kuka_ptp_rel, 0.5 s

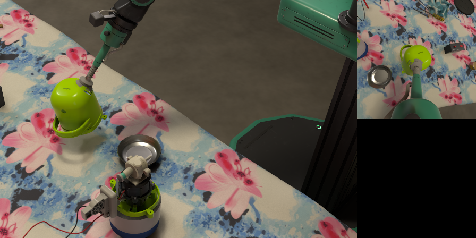R joints -60 44 41 44 11 20 -45, 381 600 166, 20 48 -85, 97 4 25, 0. Torso joints 584. Camera -414 1194 976, 47 -56 -68, -73 -68 6

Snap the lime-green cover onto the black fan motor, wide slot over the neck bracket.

PTP_REL {A1 10.05, A2 -4.46, A3 20.31, A4 -15.40, A5 39.95, A6 10.47, A7 -63.46}
